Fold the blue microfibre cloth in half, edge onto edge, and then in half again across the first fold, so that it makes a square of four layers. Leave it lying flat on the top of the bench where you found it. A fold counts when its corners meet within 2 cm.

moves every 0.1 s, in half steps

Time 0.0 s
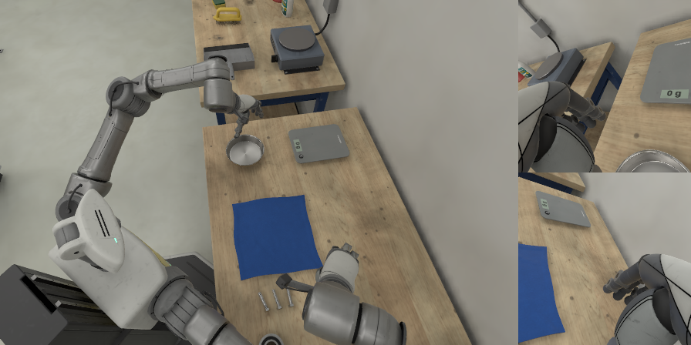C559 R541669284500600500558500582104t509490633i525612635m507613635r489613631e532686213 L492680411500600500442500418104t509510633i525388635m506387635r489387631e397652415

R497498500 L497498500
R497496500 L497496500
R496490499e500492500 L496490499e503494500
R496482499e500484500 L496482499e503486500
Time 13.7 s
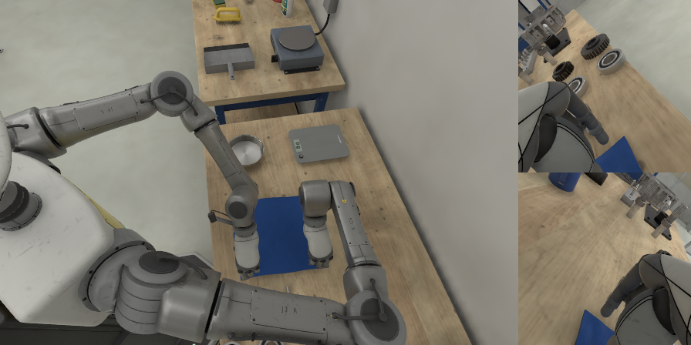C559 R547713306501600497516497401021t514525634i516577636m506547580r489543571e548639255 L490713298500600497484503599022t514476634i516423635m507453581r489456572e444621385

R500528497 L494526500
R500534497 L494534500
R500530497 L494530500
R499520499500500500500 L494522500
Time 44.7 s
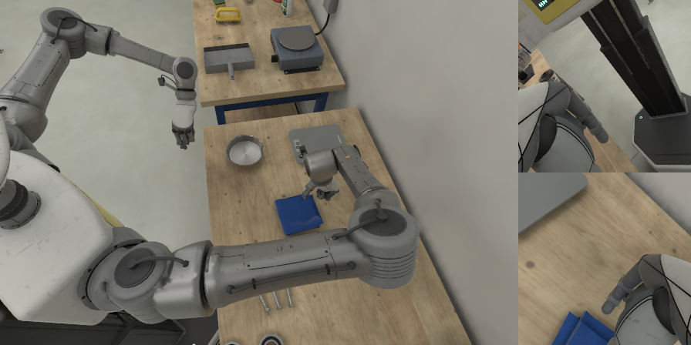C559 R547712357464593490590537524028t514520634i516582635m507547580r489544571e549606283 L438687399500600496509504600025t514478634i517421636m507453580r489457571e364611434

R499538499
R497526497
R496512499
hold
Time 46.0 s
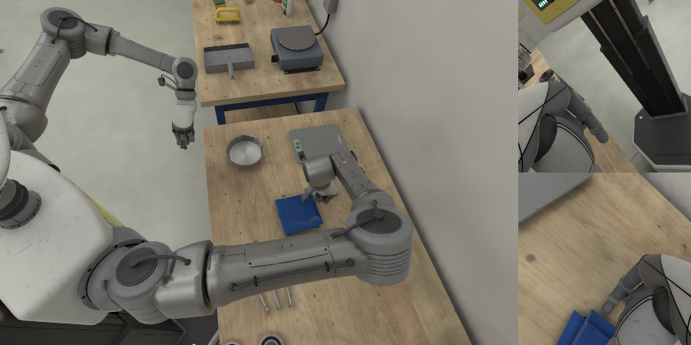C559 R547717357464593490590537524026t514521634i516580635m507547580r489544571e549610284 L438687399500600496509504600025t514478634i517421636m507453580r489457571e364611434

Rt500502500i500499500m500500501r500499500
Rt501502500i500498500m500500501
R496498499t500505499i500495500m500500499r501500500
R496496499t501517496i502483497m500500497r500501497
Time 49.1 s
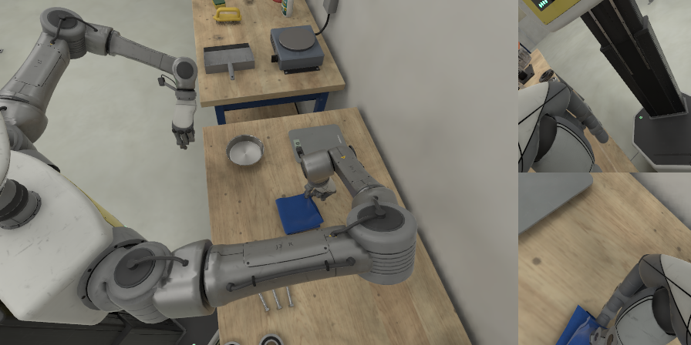C559 R545712357465593491590537524000t517541633i518559634m507548567r489546560e549606284 L438687399500600496509504600025t514478634i517421636m507453580r489457571e364611434

R490500505t504533484i506469483
R493508504t504533484
R496512504t504533484
R499512504t504533484
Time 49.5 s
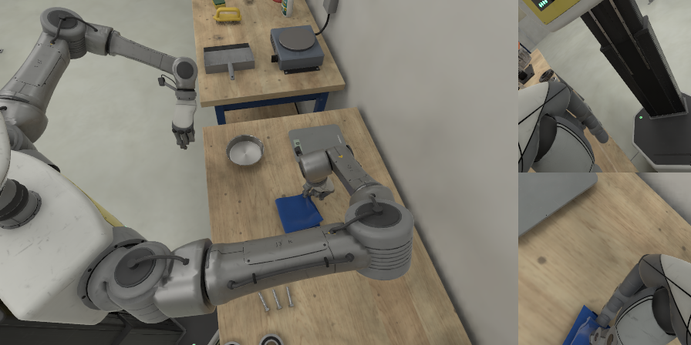C559 R544714359464593490590537524000t517541633i518559634m507548567r489546560e549607286 L438687399500600496509504600025t514478634i517421636m507453580r489457571e364611434

R500508503t504533484
R500504500t504533484
Rt504533484
Rt504533484
Rt504533484
Rt504533484
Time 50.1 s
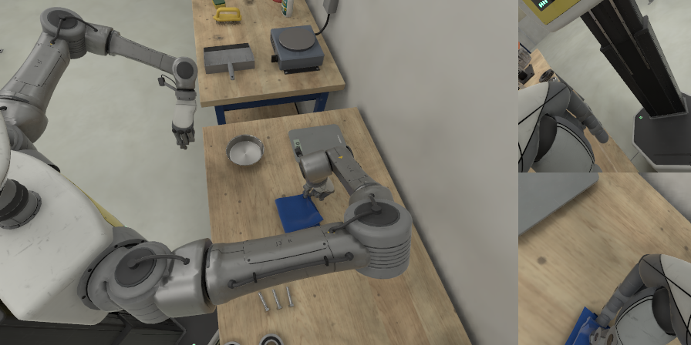C559 R545715359465593490590537524000t517541633i518559634m507548567r489546560e549608286 L438687399500600496509504600025t514478634i517421636m507453580r489457571e364611434

Rt502525489i504478489m500500502r500499503
R500498500t500509497i501493497m500499507r500499506
R503496500t499495501i499507501m500499511r500500508
R503496500t499496501i499505501r500499506
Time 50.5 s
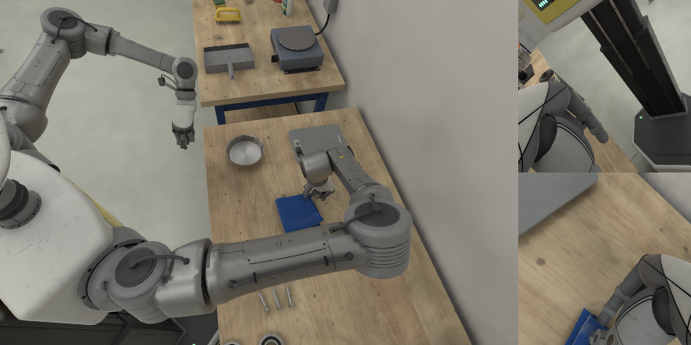C559 R545715359465593490590537524001t517538634i517563635m507547576r489545567e549608286 L438687399500600496509504600025t514478634i517421636m507453580r489457571e364611434

R504496501t499493501i499508501m500500505r500499505
R504496501t499496500i499504500m500500502r500498503
R503494500t499495500i499504500m500500502
R504492498t500499500i500501500
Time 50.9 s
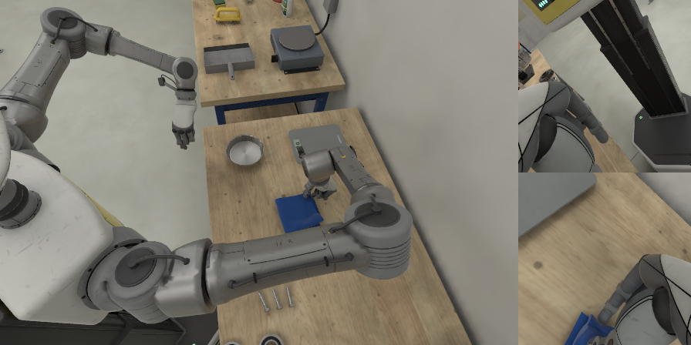C559 R547715359464593490590537525009t516532634i516569635m507547580r489543571e549608286 L438687399500600496509504600025t514478634i517421636m507453580r489457571e364611434

R503490500t500497500i500504500
R503484500t500499500i500502500
R500468500t499495500i499505500
R497452497t499493500i500507500
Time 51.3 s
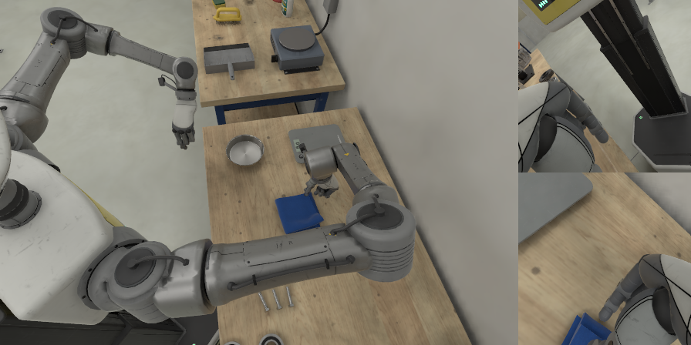C559 R548710360465593491590537525015t515529634i516573635m507547581r489543571e549606285 L438687399500600496509504600025t514478634i517421636m507453580r489457571e364611434

R494438486t499490500i500510500
R488430469
R481428444
R475432424
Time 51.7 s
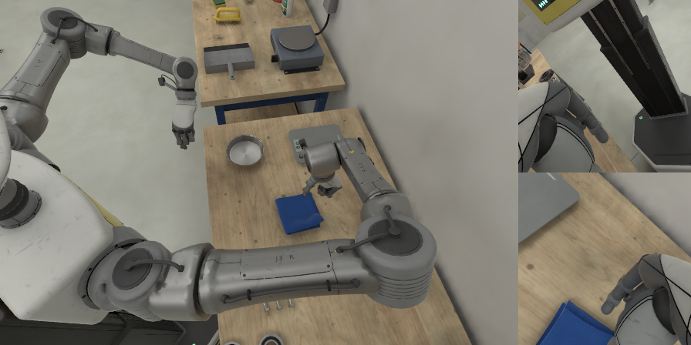C559 R545695351465593491590536525027t514521634i517581635m507547581r489543571e549598275 L438687399500600496509504600025t514478634i517421636m507453580r489457571e364611434

R472440416t500499500
R472446416
R474452426e485474428
R477460437e485478440
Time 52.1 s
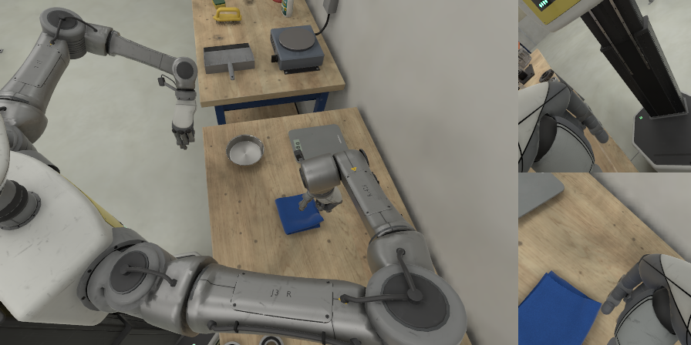C559 R539684335465593491590536525028t514520634i517581635m507547581r489543571e546591255 L438687399500600496509504600025t514478634i517421636m507453580r489457571e364611434

R481468452
R486476462
R492488479
R496496493
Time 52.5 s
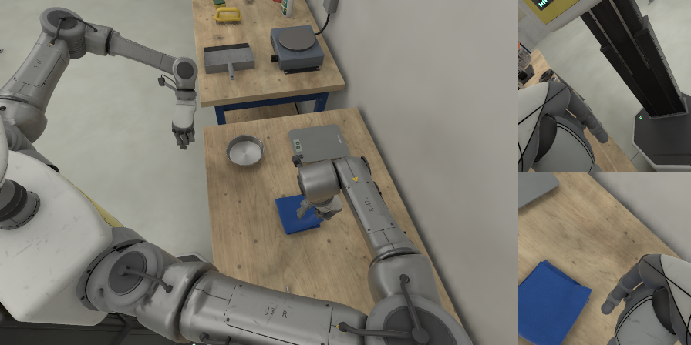C559 R537681328465593491590536525028t514520634i517581635m507547581r489543571e543590246 L438687399500600496509504600025t514478634i517421636m507453580r489457571e364611434

hold
hold
hold
hold
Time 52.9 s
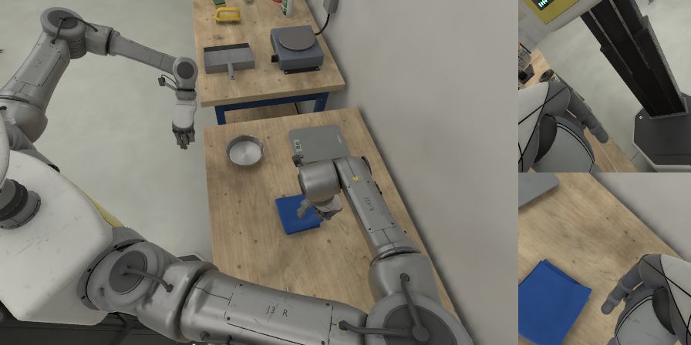C559 R537681328464593490590537525028t514520634i517581635m507547581r489543571e543590247 L438687399500600496509504600025t514478634i517421636m507453580r489457571e364611434

hold
hold
hold
hold
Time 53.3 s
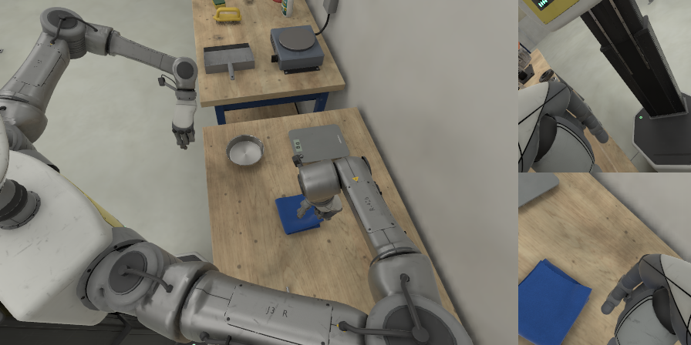C559 R537681328464593490590537524028t514520634i517581635m507547581r489543571e543590247 L438687399500600496509504600025t514478634i517421636m507453580r489457571e364611434

hold
hold
hold
hold
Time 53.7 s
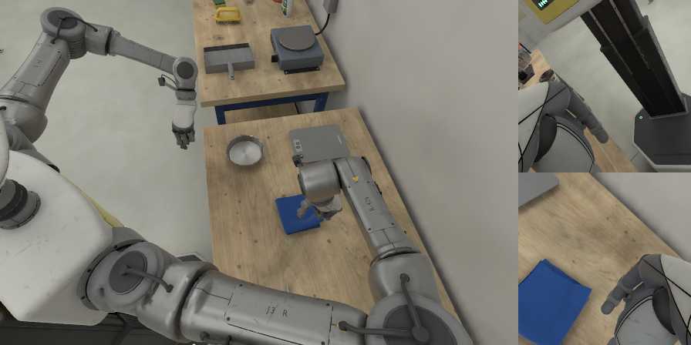C559 R537681328464593490590537524028t514520634i517581635m507547581r489543571e543590247 L438687399500600496509504600025t514478634i517421636m507453580r489457571e364611434

done
